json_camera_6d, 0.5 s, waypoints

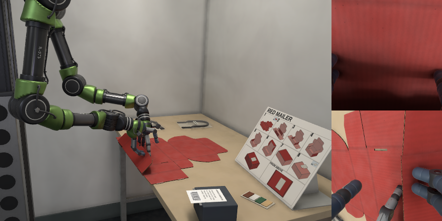R -75 169 1306, 51 76 41, -77 61 -18, 66, tips 0 -42 142, 12 42 142, -12 41 143. L -107 197 1448, -2 97 24, 35 23 -91, 126, tips 0 75 145, 12 -74 147, -12 -74 147. Base. Camera 553, 2 -97 -24
{"right": {"position": [-0.075, 0.169, 1.306], "rotation": [0.382, 0.225, -0.896, -0.773, 0.610, -0.176], "gripper": 0.066, "thumb": [0.000, -0.042, 0.142], "index": [0.012, 0.042, 0.142], "middle": [-0.012, 0.041, 0.143]}, "left": {"position": [-0.107, 0.197, 1.448], "rotation": [0.937, -0.067, 0.343, 0.349, 0.233, -0.908], "gripper": 0.126, "thumb": [0.000, 0.075, 0.145], "index": [0.012, -0.074, 0.147], "middle": [-0.012, -0.074, 0.147]}, "base": [0.000, 0.000, 0.000]}

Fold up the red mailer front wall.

{"right": {"position": [-0.093, 0.157, 1.297], "rotation": [0.382, 0.226, -0.896, -0.766, 0.619, -0.170], "gripper": 0.065, "thumb": [0.000, -0.042, 0.141], "index": [0.012, 0.041, 0.143], "middle": [-0.012, 0.038, 0.143]}, "left": {"position": [-0.110, 0.207, 1.451], "rotation": [0.938, -0.060, 0.342, 0.347, 0.228, -0.910], "gripper": 0.117, "thumb": [0.000, 0.069, 0.148], "index": [0.012, -0.068, 0.150], "middle": [-0.012, -0.066, 0.150]}, "base": [0.000, 0.000, 0.000]}
